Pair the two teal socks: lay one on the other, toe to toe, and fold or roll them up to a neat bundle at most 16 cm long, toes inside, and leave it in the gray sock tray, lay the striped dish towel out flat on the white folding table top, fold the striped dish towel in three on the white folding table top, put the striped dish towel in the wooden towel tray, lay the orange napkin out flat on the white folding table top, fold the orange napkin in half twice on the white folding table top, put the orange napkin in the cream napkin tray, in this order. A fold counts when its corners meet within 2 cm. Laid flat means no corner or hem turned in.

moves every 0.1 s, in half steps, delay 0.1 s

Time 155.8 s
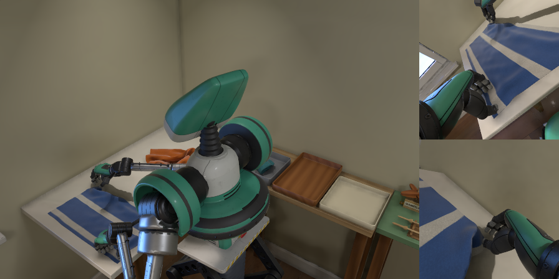C531 R370765590466593518418462543015t515532624i521562625m504563625r488563622l472565609e491723562 L410766489499600501570501428038t515480624i521427626m504427625r487427622l472424609e455725391

hold
hold
Rt500495501
Rt500494501
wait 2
R500504504t499494501
R496502509
R496502514
R495502516
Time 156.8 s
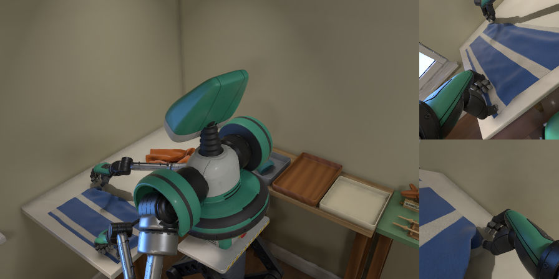C531 R369765592466593518418462543018t515530624i521562625m504563625r488563622l472565609e490722562 L410766489499600501570501428038t515480624i521427626m504427625r487427622l472424609e455725391

R493502515
R493500515
R493500515t499498500
R493500515
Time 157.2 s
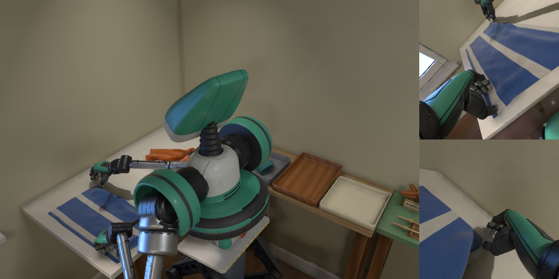C531 R368765595467593518418462543020t515528625i521562625m504563625r488563622l472565609e488720562 L410766489499600501570501428038t515480624i521427626m504427625r487427622l472424609e455725391

R494498513501500498500t499500500
R493498515t499500500
R495498511500500500500t500502500
Rt500503500
